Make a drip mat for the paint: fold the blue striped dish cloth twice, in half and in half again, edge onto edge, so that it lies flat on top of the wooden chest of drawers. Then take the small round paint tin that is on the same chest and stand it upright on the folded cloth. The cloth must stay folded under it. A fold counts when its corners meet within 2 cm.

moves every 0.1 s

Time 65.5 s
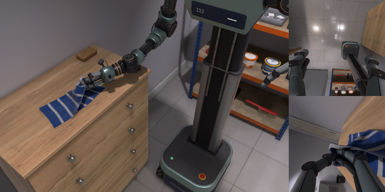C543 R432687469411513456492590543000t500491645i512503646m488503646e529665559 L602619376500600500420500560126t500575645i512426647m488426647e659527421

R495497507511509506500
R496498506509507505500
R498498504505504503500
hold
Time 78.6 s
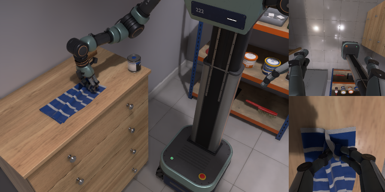C543 R434706486506599508584499446015t500484646i512516647m488516647e485653538 L602619376500600500420500560126t500575645i512426647m488426647e659527421

Rt500506500i500495500m500495500
Rt500506500i500495500m500495500
Rt500506500i500495500m500495500
Rt500506500i500494500m500495500
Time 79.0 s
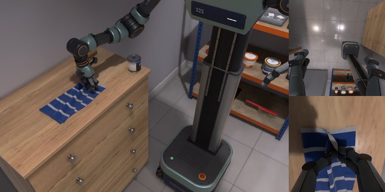C543 R434706486506599508584499446001t500492646i512510647m488510647e485653538 L602619376500600500420500560126t500575645i512426647m488426647e659527421

Rt500506500i500494500m500495500
Rt500506500i500494500m500495500
Rt500505499i500493499m500494499
Rt500502498m500493499
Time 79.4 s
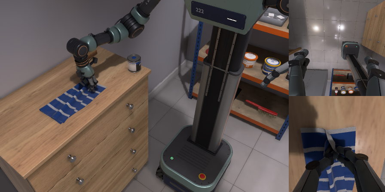C543 R434706486506599508584499446000t500494647i512507649m488507648e485653538 L602619376500600500420500560126t500575645i512426647m488426647e659527421

Rt500510495i500491496m500493497
R501499502t500518491i500486493m500488494
R500499502501500499500t500524487i500482490m500484491
Rt500523487
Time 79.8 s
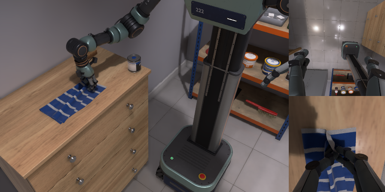C543 R433706486507599509584499446000t500496646i512506648m488504647e485653538 L602619376500600500420500560126t500575645i512426647m488426647e659527421

hold
hold
hold
hold
hold
R501499501
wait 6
R503497501500494504500
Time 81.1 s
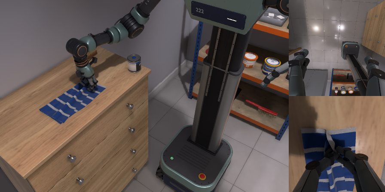C543 R433706486506599509584500446000t500496646i512506648m488504647e485653537 L602619376500600500420500560126t500575645i512426647m488426647e659527421

R505495500501487508500
R507494499502485510500
R507494500503485510500
R507495500503485509500
